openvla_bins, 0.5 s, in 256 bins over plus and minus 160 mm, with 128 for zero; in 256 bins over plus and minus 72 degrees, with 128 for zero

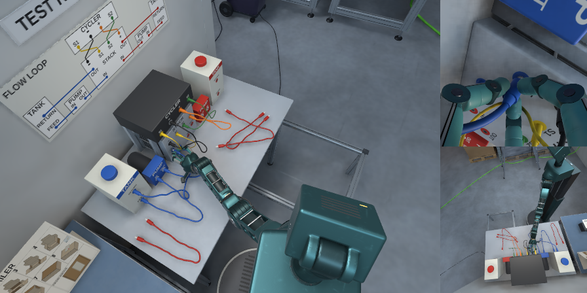R -212 31 1330, -67 -42 61, -24 -65 -72, 11, tips 0 -14 152, 12 7 150, -12 7 151. Base. Camera 2055, -6 -50 -86

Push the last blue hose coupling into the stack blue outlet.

116 123 133 128 128 128 33 128 131 126 125 126 124 132 126 124 128 128 128
